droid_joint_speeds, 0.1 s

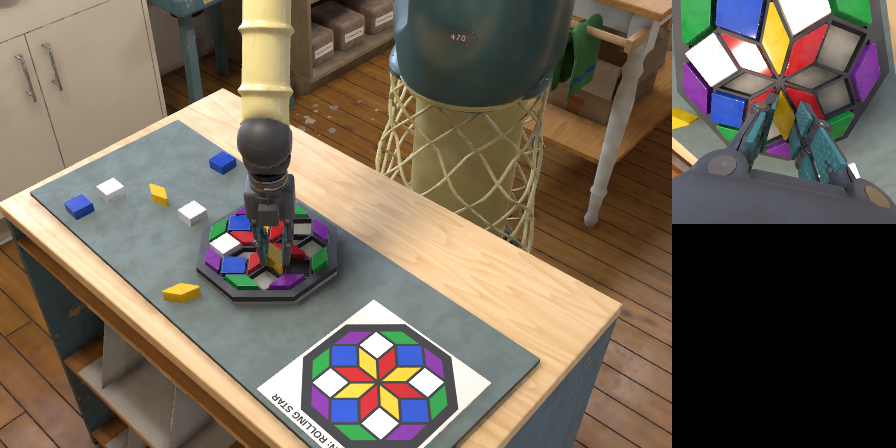R joints 134 5 7 102 -16 -34 -4, 755 -195 65, -1 0 -100, -32 95 0, 26. Torso joints 655. Base. Camera 1649 229 987, -71 -25 -66, -32 95 -1

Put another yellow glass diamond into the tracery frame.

[0.00, 0.00, 0.00, 0.00, 0.00, 0.00, 0.00, 0.82, 0.000, 0.000, 0.000, 0.00]
